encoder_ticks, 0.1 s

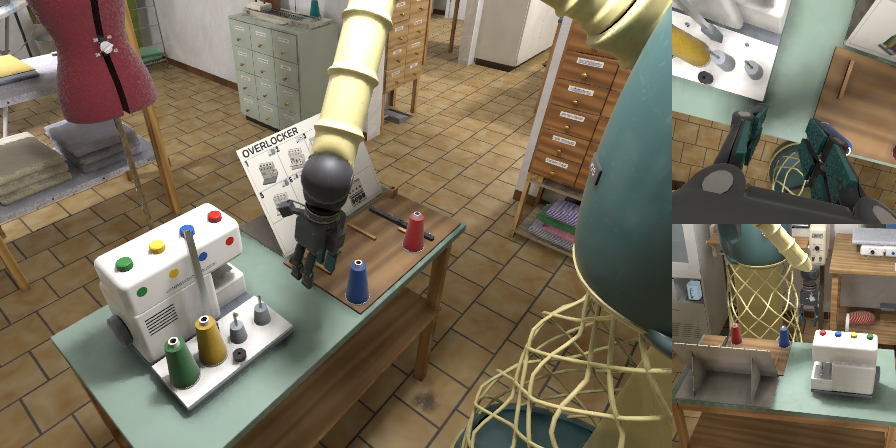R joints 119 -1 40 108 -81 -42 120, 646 87 177, 17 -8 -98, -42 -91 0, 52. Torso joints 780. Camera 402 705 794, 24 -76 -61, -95 -30 0
3403,2041,2500,3282,1125,1575,3412,52,780

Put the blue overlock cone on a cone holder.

3426,2066,2469,3354,1075,1605,3460,52,781
